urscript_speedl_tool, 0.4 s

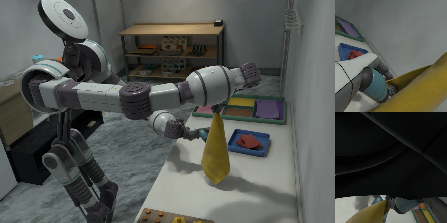R 171 624 1223, -10 98 19, -65 -21 73, 0, tips 19 48 153, 30 59 154, 7 60 154. L 197 838 1256, 62 31 -72, -76 0 -65, 0, tips 21 -53 150, 30 -71 154, 6 -67 152. Base. Camera 1024, -3 45 89, 100 7 0

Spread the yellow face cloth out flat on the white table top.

speedl(in_tool([0.000, -0.006, 0.002, 0.04, -0.28, -0.58]), a=5) # right
rq_move(255) # right
set_thumb([0.000, 0.000, 0.000]) # right
set_index([0.000, 0.000, 0.000]) # right
set_middle([0.000, 0.000, 0.000]) # right
speedl(in_tool([0.008, -0.003, -0.002, -0.02, -0.04, 0.05]), a=5) # left
rq_move(255) # left
set_thumb([0.000, 0.000, 0.000]) # left
set_index([0.000, 0.000, 0.000]) # left
set_middle([0.000, 0.000, 0.000]) # left
set_base([0.000, 0.000, 0.000])
